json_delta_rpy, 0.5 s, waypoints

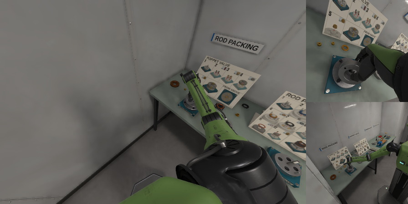R 485 -558 130, 0 0 -100, -13 -99 0, 49, tips 15 15 124, 21 79 126, 4 79 125, -12 80 122. Base. Head -26 49. Camera 121 -35 685, 59 -29 -75, -44 -90 0

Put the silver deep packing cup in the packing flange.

{"arm": {"position": {"x": -0.2, "y": -0.2, "z": -1.1}, "rotation": {"roll": 0.0, "pitch": 0.0, "yaw": 0.5}, "grip": 0.33, "thumb": {"thumb_x": 0.1, "thumb_y": 8.8, "thumb_z": 0.0}, "index": {"index_x": 0.0, "index_y": -9.8, "index_z": 0.0}, "middle": {"middle_x": 0.0, "middle_y": -8.9, "middle_z": 0.0}, "ring": {"ring_x": 0.0, "ring_y": -8.8, "ring_z": 0.0}}}
